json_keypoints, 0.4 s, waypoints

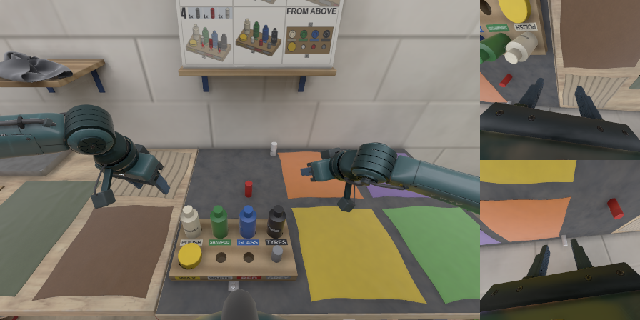R 548 -207 977, 69 19 -70, -27 96 -1, 42. L 459 213 1004, 33 -9 -94, 26 97 0, 62. Base. Head 0 39. Camera 115 0 1364, 78 0 -63, 0 -100 0
{"right": {"points": [464.8, -229.8, 1060.3, 556.2, -237.1, 976.9, 539.3, -177.6, 976.2]}, "left": {"points": [420.0, 223.6, 1116.9, 469.9, 252.4, 1004.0, 448.8, 173.4, 1004.1]}, "base": [0.0, 0.0, 0.000], "head": [-0.001, 0.681]}

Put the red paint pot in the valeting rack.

{"right": {"points": [515.5, -230.0, 1065.8, 610.7, -247.7, 988.5, 601.9, -186.5, 988.3]}, "base": [0.1, 0.0, 0.000]}
